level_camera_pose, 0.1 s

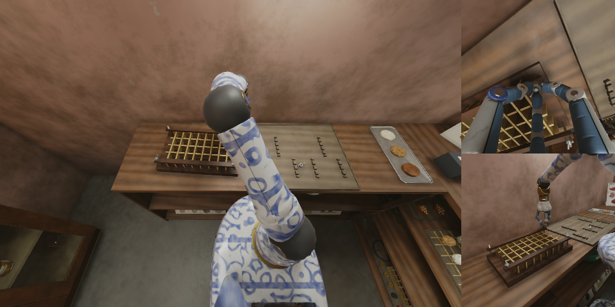R 33 622 548, 2 100 2, 48 1 -88, 15, tips 0 -17 147, 14 7 146, -12 5 146. Base. Head 0 57. Camera 728, 0 84 54, 100 0 0
R508655387502600502548501412015t500500500i500500500m500500500 B500500500 E500500

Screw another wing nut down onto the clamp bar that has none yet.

R508653386500600500581500441022t500496500i505502500m495504500
